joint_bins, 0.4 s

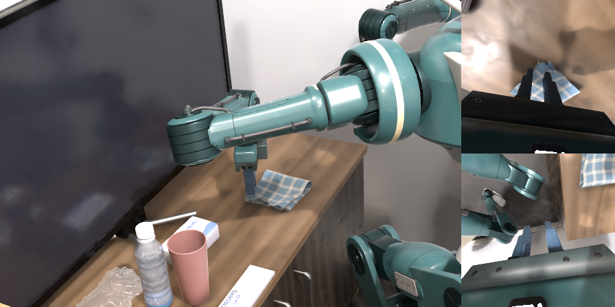R joints 90 -8 -83 107 92 -96 160, 249 112 695, 0 0 -100, 72 70 0, 26. L joints 51 83 -71 118 76 -75 105, 344 380 544, 0 0 -100, 93 -36 0, 20. Torso joints 92. Camera -954 711 1421, 84 -19 -51, -28 -95 -11

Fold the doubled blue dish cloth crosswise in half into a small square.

128 128 128 128 128 128 128 60 125 123 129 115 126 132 161 46 128
